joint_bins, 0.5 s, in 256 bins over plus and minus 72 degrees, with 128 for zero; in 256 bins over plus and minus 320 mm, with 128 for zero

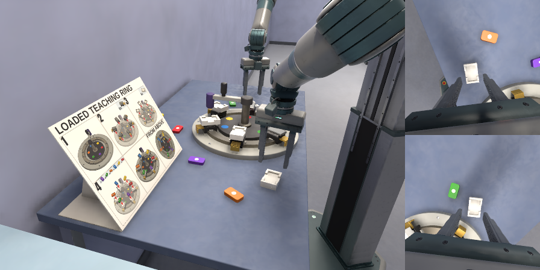R joints 20 83 -77 131 -140 56 -29, 248 -436 82, 0 0 -100, -100 -3 0, 64. L joints 74 33 -125 123 -129 64 -22, 383 160 77, 1 0 -100, 81 -59 1, 64. Torso joints 931. Base. Camera 731 850 546, -16 -87 -46, -98 18 1

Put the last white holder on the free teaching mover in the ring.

127 126 127 125 126 126 127 127 126 128 128 126 126 127 127 128 128 128 128 128
